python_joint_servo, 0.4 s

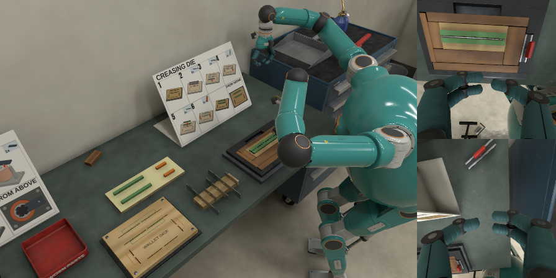R joints 107 91 -58 100 -74 105 -9, 484 -354 147, -1 0 -100, -68 -74 0, 19, tips 0 -19 129, 12 17 130, -12 17 130. L joints 120 58 -63 125 -71 97 -32, 367 78 109, 0 0 -100, -61 -79 0, 12, tips 0 16 129, 12 -14 130, -12 -13 130. Torso joints 382. Base. Camera 478 1067 921, 13 -74 -66, -98 -17 -1
right.servo_j([1.875, 1.583, -1.016, 1.741, -1.298, 1.834, -0.161])
right.gripper.move(0.019)
right.move_thumb(0.000, -0.019, 0.129)
right.move_index(0.012, 0.017, 0.130)
right.move_middle(-0.012, 0.017, 0.130)
left.servo_j([2.091, 1.011, -1.098, 2.178, -1.241, 1.685, -0.550])
left.gripper.move(0.012)
left.move_thumb(0.000, 0.016, 0.129)
left.move_index(0.012, -0.014, 0.130)
left.move_middle(-0.012, -0.013, 0.130)
torso.move(0.382)
base.move(0.000, 0.000, 0.000)

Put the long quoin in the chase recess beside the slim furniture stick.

right.servo_j([1.844, 1.510, -1.118, 1.502, -1.404, 1.742, 0.223])
right.gripper.move(0.015)
right.move_thumb(0.000, -0.017, 0.129)
right.move_index(0.012, 0.014, 0.130)
right.move_middle(-0.012, 0.014, 0.130)
left.servo_j([2.022, 1.396, -0.998, 2.205, -1.135, 1.763, -0.877])
left.gripper.move(0.013)
left.move_thumb(0.000, 0.015, 0.129)
left.move_index(0.012, -0.014, 0.131)
left.move_middle(-0.012, -0.014, 0.130)
